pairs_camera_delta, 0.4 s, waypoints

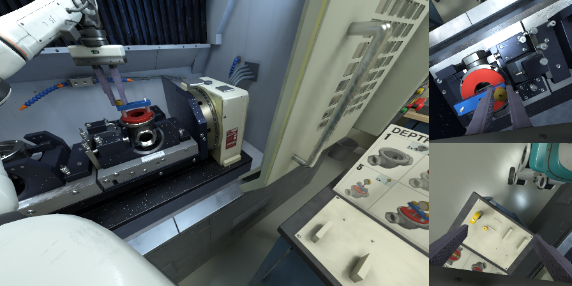R 368 115 48, 0 80 60, -85 -31 42, 128. L -343 -150 514, -1 80 60, -97 14 -19, 25. Base. Camera 1388, 0 -80 -60

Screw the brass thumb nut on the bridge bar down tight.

R: position x=+0 y=+0 z=+0 | L: position x=+0 y=+0 z=+0 rotation rx=+0.0 ry=+0.1 rz=+0.0 grip=+19 | base forward=+0 left=+0 turn_left=+0.0
